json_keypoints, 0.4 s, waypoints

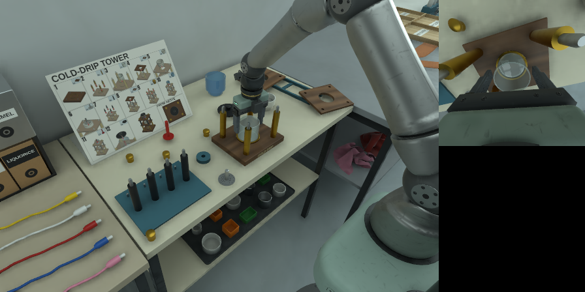R 576 -46 73, 1 -1 -100, -17 -99 1, 88. Base. Camera 30 561 690, 57 -49 -66, -65 -76 1
{"arm": {"points": [575.4, -45.3, 192.7, 585.2, 6.8, 72.3, 566.9, -99.5, 73.1]}, "base": [0.0, 0.0, 0.000]}

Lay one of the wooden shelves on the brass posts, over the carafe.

{"arm": {"points": [577.0, -48.0, 216.7, 586.1, 4.8, 96.5, 567.7, -101.5, 96.8]}, "base": [0.0, -0.7, 0.000]}
